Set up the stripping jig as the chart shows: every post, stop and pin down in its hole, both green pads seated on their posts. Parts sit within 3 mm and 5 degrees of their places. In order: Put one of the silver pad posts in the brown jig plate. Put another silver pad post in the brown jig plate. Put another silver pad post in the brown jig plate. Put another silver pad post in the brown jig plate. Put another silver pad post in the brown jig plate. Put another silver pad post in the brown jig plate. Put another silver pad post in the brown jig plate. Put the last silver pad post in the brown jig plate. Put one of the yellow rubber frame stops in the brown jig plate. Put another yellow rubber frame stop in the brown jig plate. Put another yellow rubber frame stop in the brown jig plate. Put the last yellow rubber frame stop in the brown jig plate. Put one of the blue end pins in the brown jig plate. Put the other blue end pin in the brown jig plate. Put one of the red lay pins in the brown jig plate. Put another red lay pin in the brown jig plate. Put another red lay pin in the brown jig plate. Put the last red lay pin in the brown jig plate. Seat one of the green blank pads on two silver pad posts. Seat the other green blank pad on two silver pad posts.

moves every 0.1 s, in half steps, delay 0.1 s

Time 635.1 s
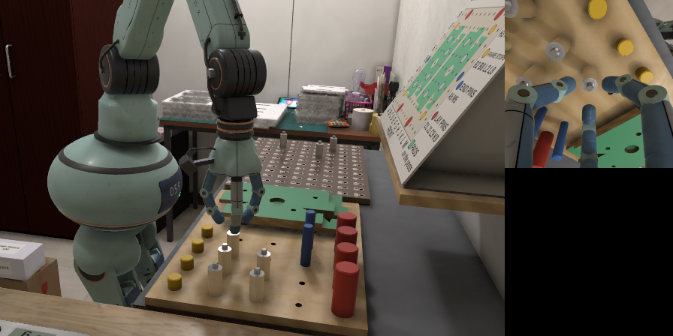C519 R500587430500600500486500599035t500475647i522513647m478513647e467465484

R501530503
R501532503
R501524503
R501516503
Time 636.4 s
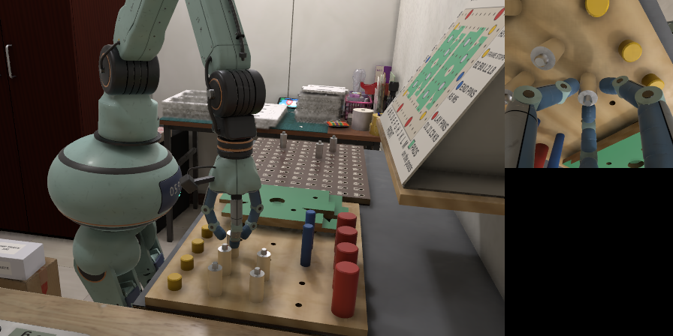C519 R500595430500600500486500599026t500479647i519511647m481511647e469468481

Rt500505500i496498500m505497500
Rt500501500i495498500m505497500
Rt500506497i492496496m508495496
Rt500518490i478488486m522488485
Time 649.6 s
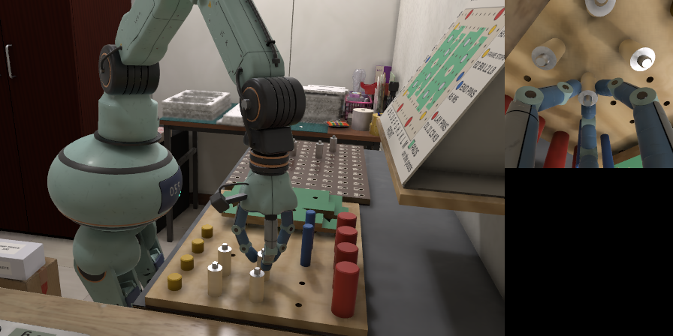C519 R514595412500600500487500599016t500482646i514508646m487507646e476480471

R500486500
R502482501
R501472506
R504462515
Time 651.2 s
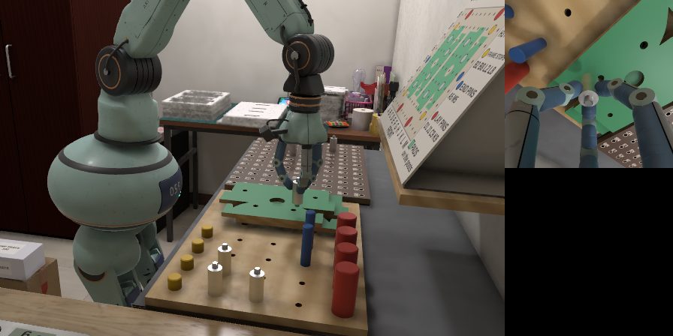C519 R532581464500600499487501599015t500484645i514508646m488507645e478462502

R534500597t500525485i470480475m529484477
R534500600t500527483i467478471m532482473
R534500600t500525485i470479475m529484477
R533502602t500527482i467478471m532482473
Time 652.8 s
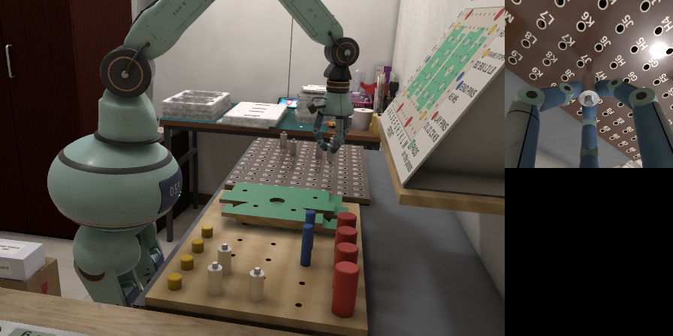C519 R561586547499600499487501599015t500484645i514508646m488507645e495469538

R505524511t500519490i475482482m522487484
R502518504
R500510500
hold
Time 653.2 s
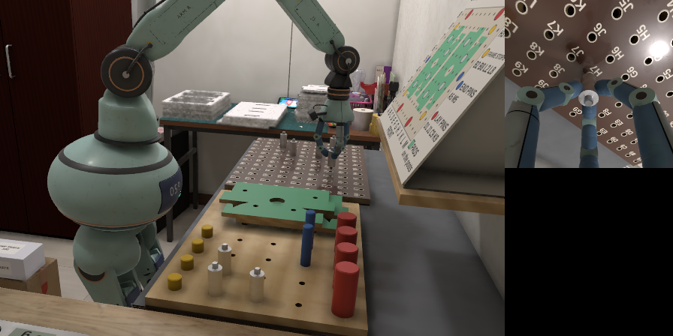C519 R563591551500600500487500599015t500483645i514508646m488507645e498472540

hold
R500498500
hold
hold
R501502503499500502500
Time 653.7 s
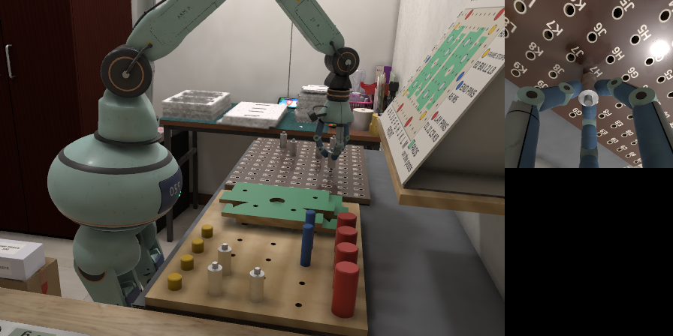C519 R563591551500600500487500599015t500483646i514508646m488507645e498472540

R501504506496500502500
R502506504
R501506503499500502500
R500508500
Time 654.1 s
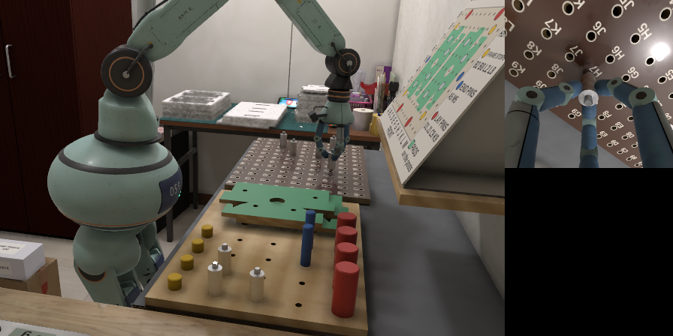C519 R563592551499600498487502599015t500483646i514508646m488507645e499473540

R500510500
R500512500
R500512500
R500508500
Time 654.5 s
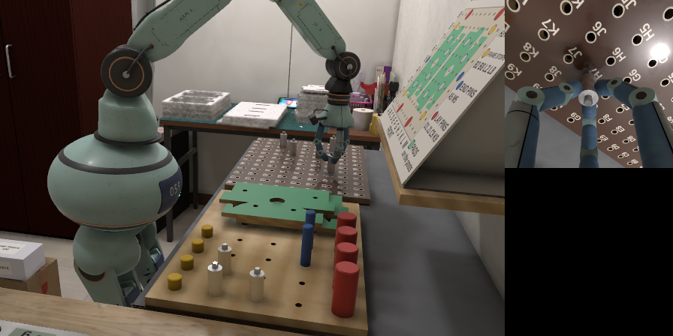C519 R563595551498600498487502599015t500483646i514508646m488507645e500474541

hold
Rt501523486i472481478m525485481
Rt501526485i469480475m528483478
Rt501521488i474483481m523486483
Rt500507497i491494495m508495496
Rt500499500i501500500m499501500
Rt500497500i503501500m497502500
Rt500495500i504502500m496502500
Rt500492500i507504500m491505500
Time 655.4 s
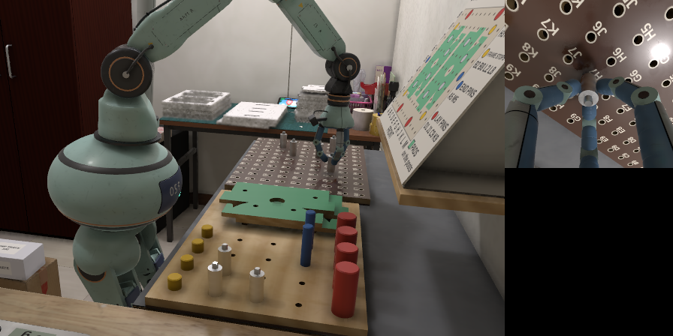C519 R563595551498600498487502599021t500480646i517509646m486509645e500475541

Ri506504500m492504501
Rt500497501i504503500
hold
hold
R500498500
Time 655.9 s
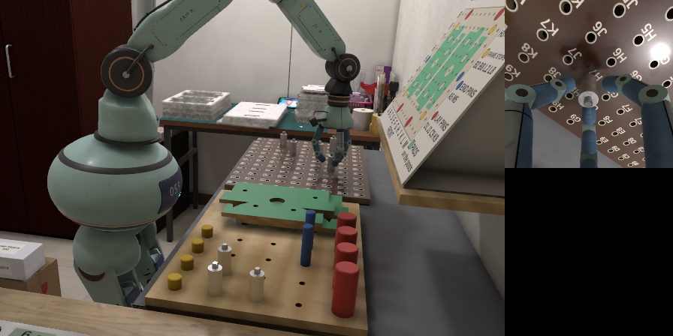C519 R563595551498600498487502599036t500474647i523513646m478513646e500475541

R500484500
R498468496
R487456477
R475452452
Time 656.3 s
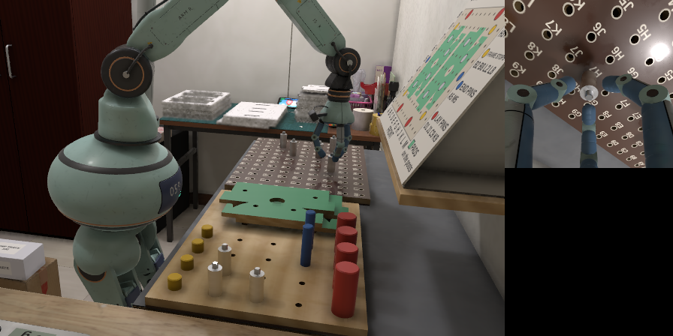C519 R562591550498600498487502599036t500474647i523513646m478513646e499473540

R466464429
R460476413
R458488407
R456494403
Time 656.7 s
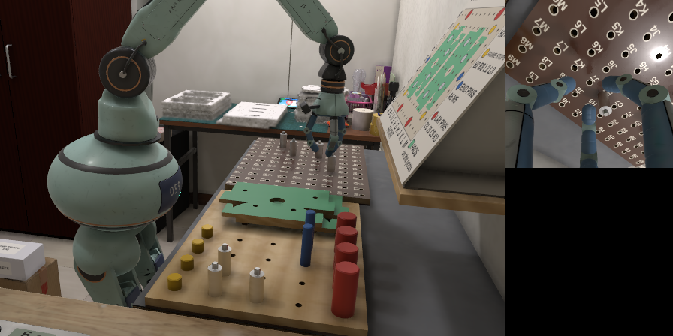C519 R555584534499600499487501599036t500474647i523513646m478513646e491465533

R456498401500500500500
R454498400
R453498404
R455500405
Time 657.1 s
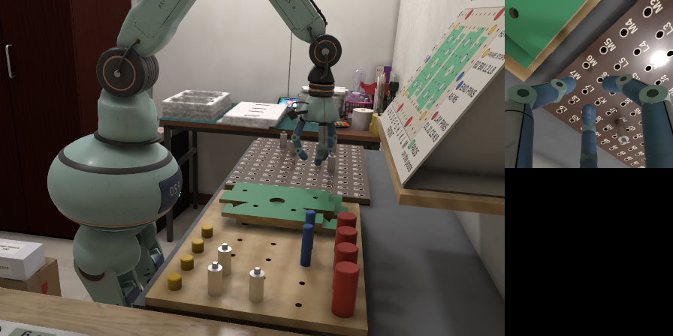C519 R544583513499600499487500599036t500474647i523513646m478513646e484460524

R458500405
R456500403
R453500404
R454498407498500499500
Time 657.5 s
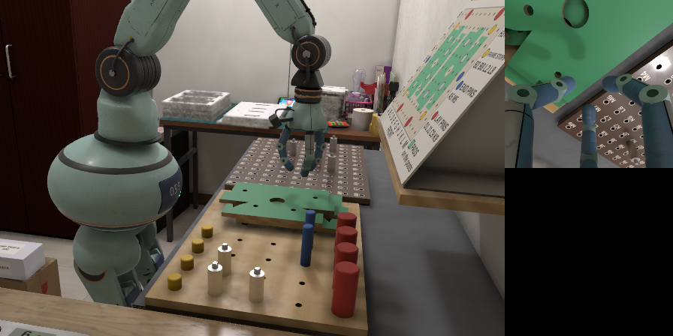C519 R535583492499600499487500599036t500474647i523513646m478513646e479458515

R455498405
R455500402500500500500
R455502402
R456502403
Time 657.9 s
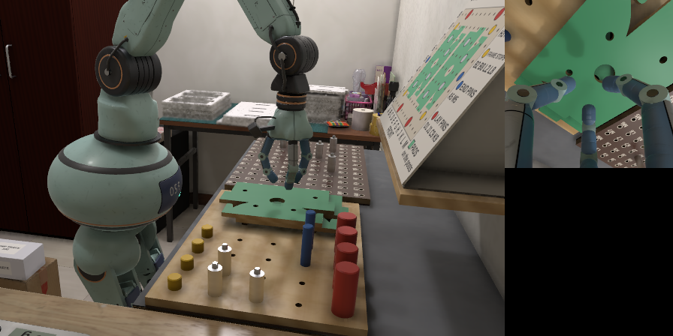C519 R524583470500600500487500599036t500474647i523513646m478513646e475458506

R453500404
R451500407
R452500406
R456502408
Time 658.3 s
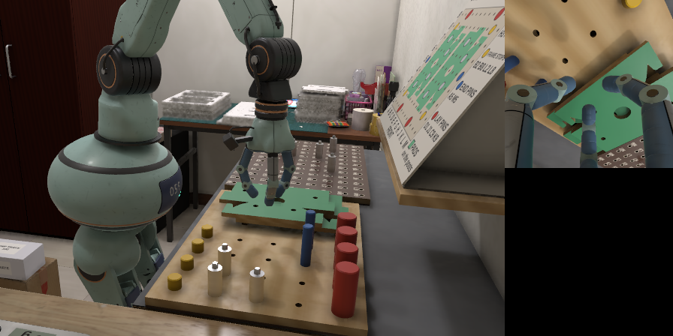C519 R514583449500600500487500599036t500474647i523513646m478513646e471460496

R457504409
R458504407498500499500
R458506415
R461508426
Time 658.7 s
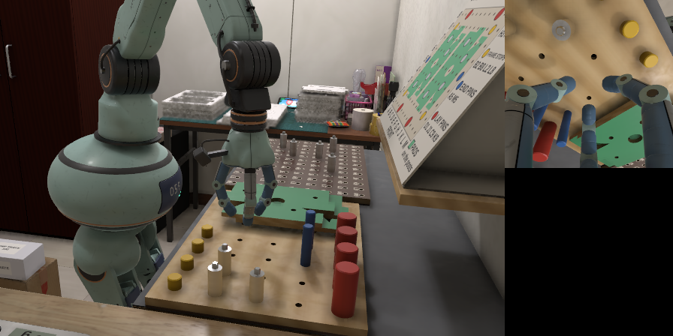C519 R504584429500600500487500599036t500474647i523513646m478513646e468464486

R471508440
R477510451
R486512471
R493512486
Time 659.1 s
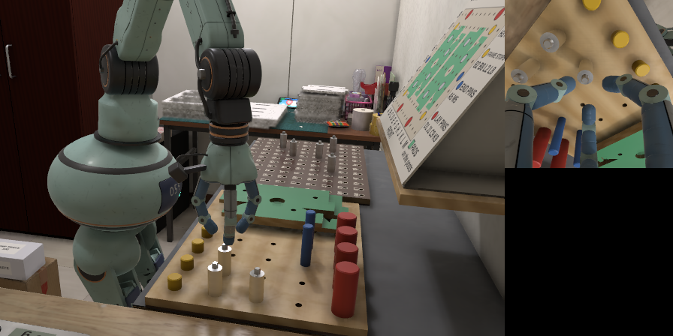C519 R498586417500600500487500599036t500474647i523513646m478513646e466469478

R496508495
hold
R500500500
hold
R502502501
R502510501
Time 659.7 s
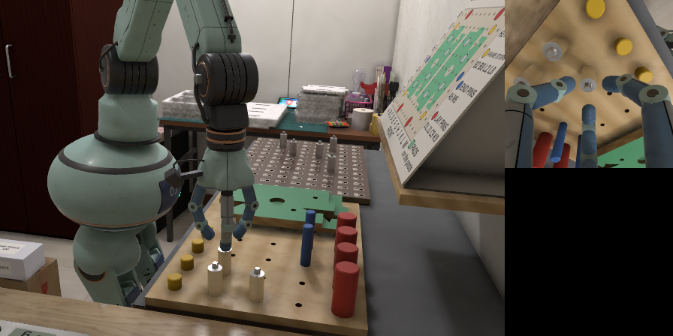C519 R497587415500600499487501599036t500474647i523513646m478513646e466470476

R503518499
R501524498
R499528497
R500524500
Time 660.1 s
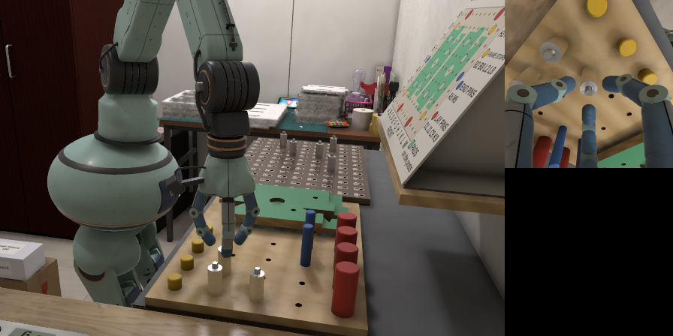C519 R498591415500600499487501599036t500474647i523513646m478513646e467472475

R500516500
R500508500
hold
hold
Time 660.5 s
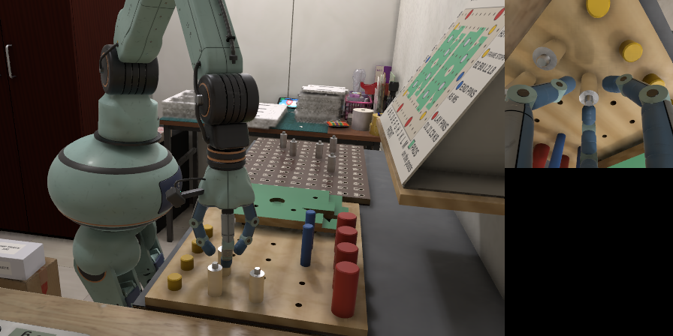C519 R498594415500600499487501599036t500474647i523513646m478513646e468473473

Rt500505500i496498500m504498500
hold
Rt500505500i496498500m504498500
Rt500505500i496498500m504498500
Rt500505500i496498500m504498500
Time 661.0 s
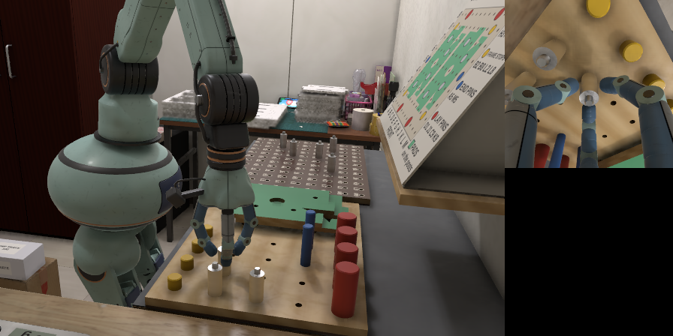C519 R498594415500600499487501599028t500479647i520511646m481511646e468473473

Rt500505500i496498500m504498500
Rt500505500i496498500m504497500
Rt500501500i500499500m504497500
Rt500507497i492495496m507495496
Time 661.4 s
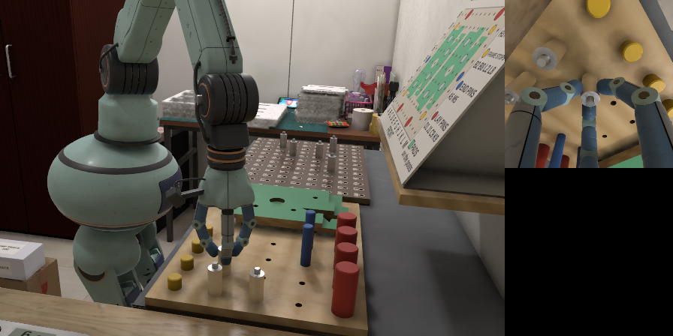C519 R498594415500600499487501599019t500484647i516510647m485509647e468473473

Rt500518490i478487486m521488486
Rt500523486i473485481m526486481
Rm524486482
Rt500521488m524486483
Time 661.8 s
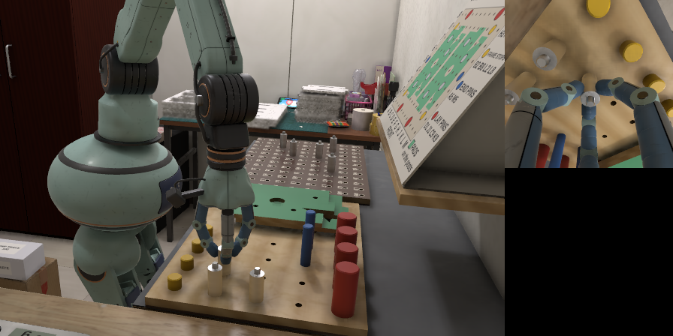C519 R498594415500600499487501599015t500485646i515509646m487508646e468473473

Ri474484481m525485482
Rt500521488i473484481m526485481
R500496500t500522487i472484480
R500490500m527485480
R500486500t500523486i471483479m527484479
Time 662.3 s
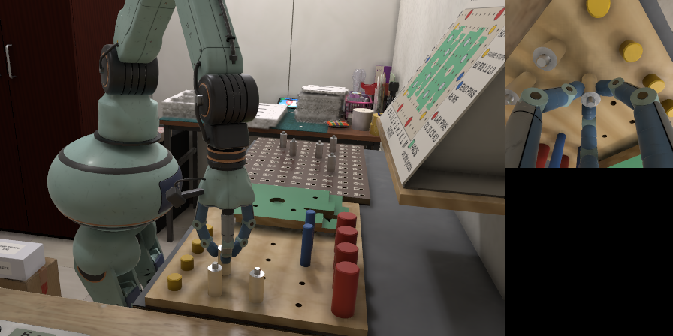C519 R498594415500600499487501599015t500486646i515509646m487508646e468473473

R499482502i471482478m528484478
R500470507t500524485i470482477
R502460516t500526483i467481473m531482474
R506462538502500501500t500527482i466480472m533481473
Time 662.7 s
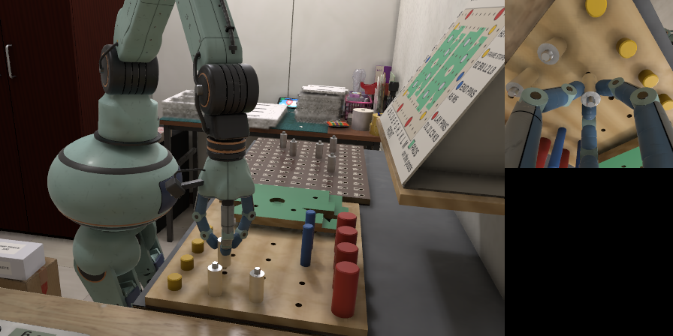C519 R498590416500600499487501599015t500486646i515509646m487508646e467471475

R512466561
R515474585
R518482599
R519490604
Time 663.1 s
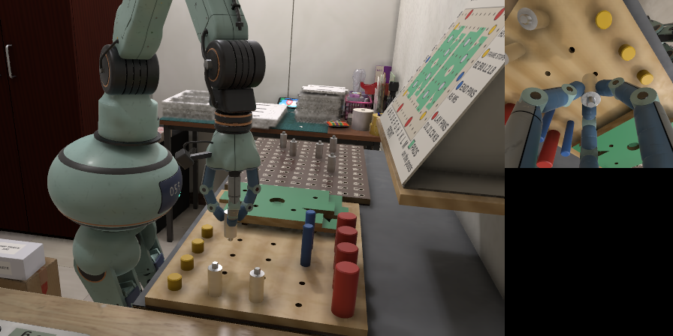C519 R500582429500600499487501599015t500486646i515509646m487508646e466463485

R520494603
R519498602
R518500603
R519502602
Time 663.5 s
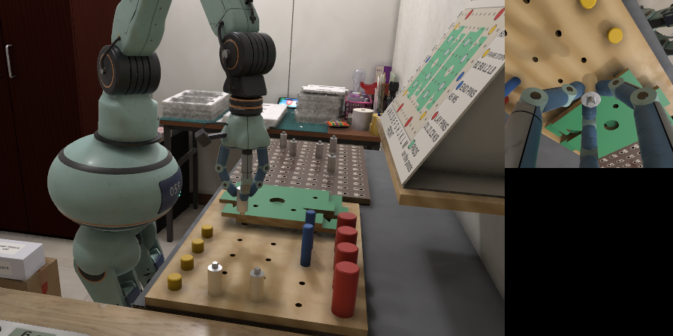C519 R504581451500600499487501599015t500486646i515509646m487508646e465456498

R518504603
R517500605
R518498606
R518498606
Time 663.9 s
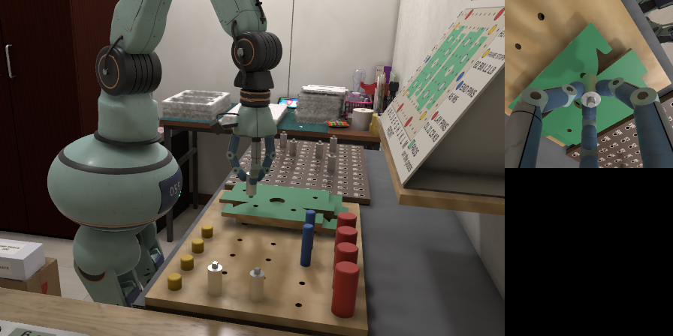C519 R508581474500600499487501599015t500486646i515509646m487508646e464452509

R518500606
R517500608
R517500608
R518500606
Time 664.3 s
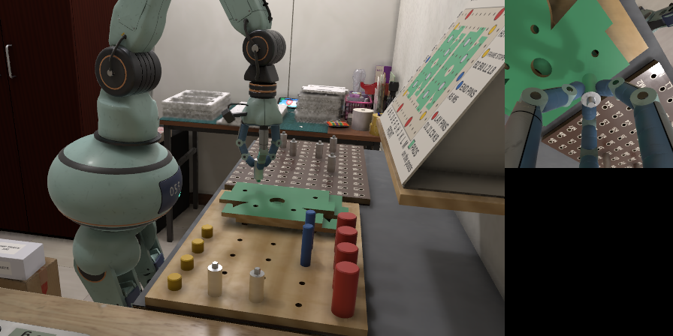C519 R512581498500600499487501599015t500486645i515509646m487508646e463450519

R522502608
R523502607i466479471m533482472
R522500601
R520500603
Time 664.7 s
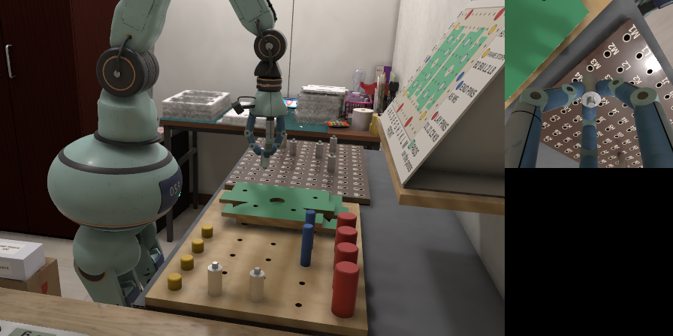C519 R516581521500600499487501599015t500486645i515509646m487508646e464450527

R520502603
R519508597
R517512590
R515518575
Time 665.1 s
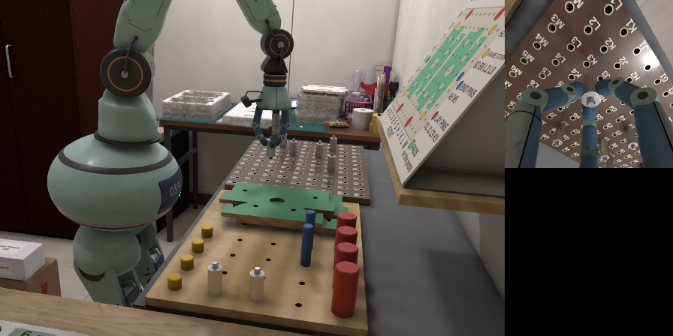C519 R520582543500600499487501599015t500486645i515509646m487508645e468451534

R512524561
R510528543
R506530528
R504526512
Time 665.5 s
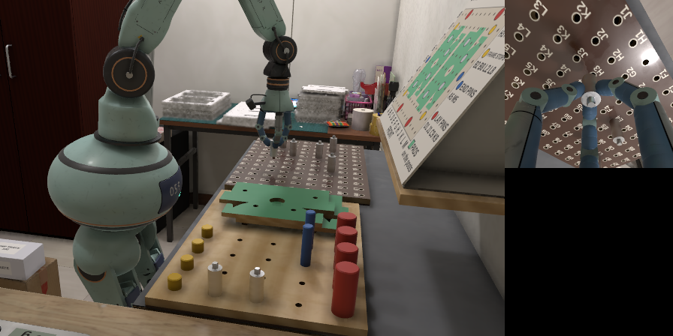C519 R523587556500600499487501599015t500486645i515509646m487508645e474454541

R502518504
R502508501
hold
hold
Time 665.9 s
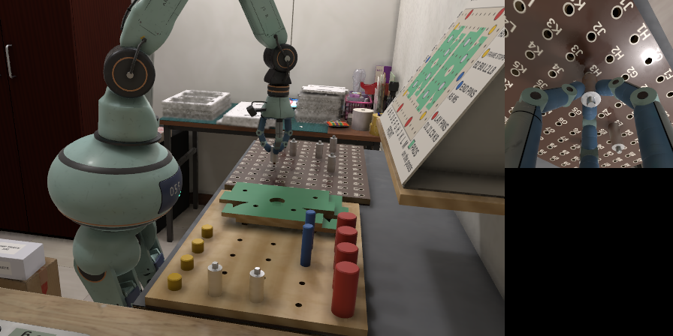C519 R523591558500600500487500599015t500486645i515509646m487508645e478457542

hold
R501504498503500499500
R502510497504500501500
R502512497503500502500t501526483i465480470
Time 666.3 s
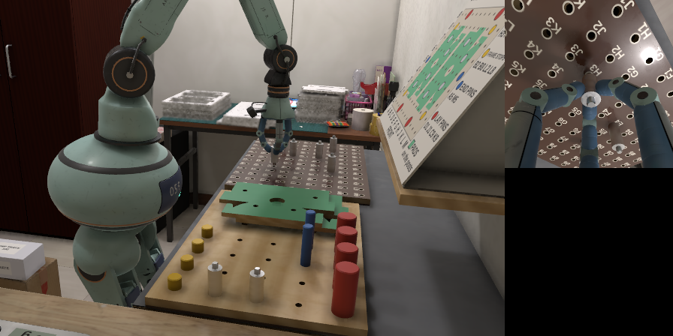C519 R524592558500600501487499599015t500486645i515509646m487508645e478457542

R501512498
R498514499
R500512500
R500508500
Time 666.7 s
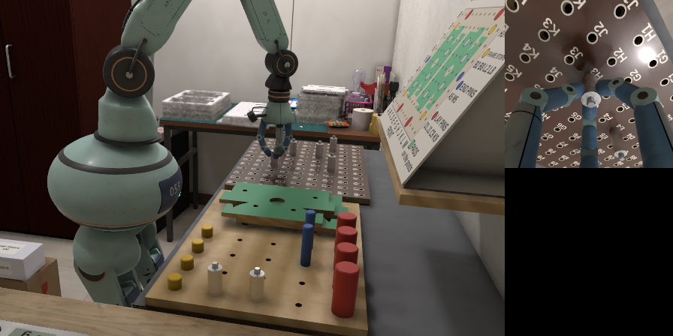C519 R524595558499600502487498599015t500486645i515509646m487508645e480458542

R500504500
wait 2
Rt500514493i480489488m518490489
Rt500501500i499500500m501500500
Rt500498500i502501500m498501500
Rt500496500i503502500m497502500
Rt500491500i506504500m493504500
Rt500489500i507504500m492504500
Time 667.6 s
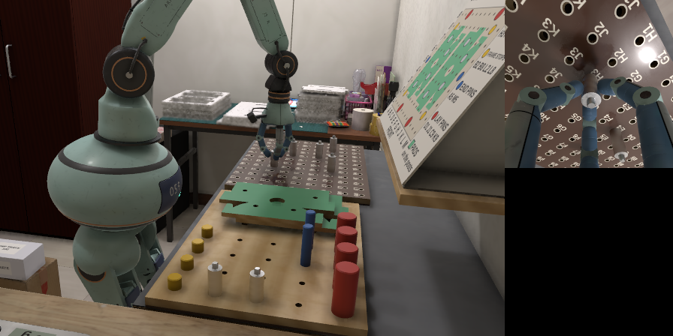C519 R524595558499600502487498599020t500484646i517510646m485510646e481459542

Rt500493500i504502500
Rm497501500
Rt500500501m499500501
R500498500
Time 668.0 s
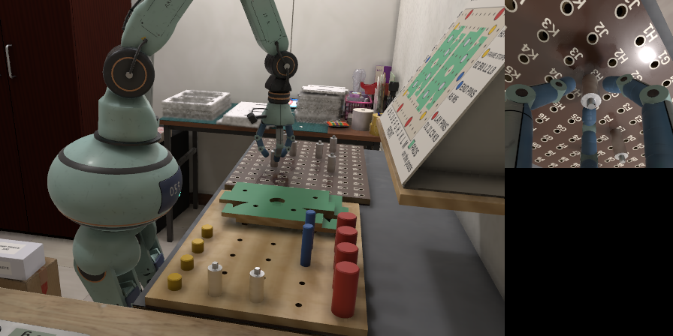C519 R524595558499600502487498599036t500474646i523513646m478513646e481459542

R500490500
R501476498
R500462486
R497454462
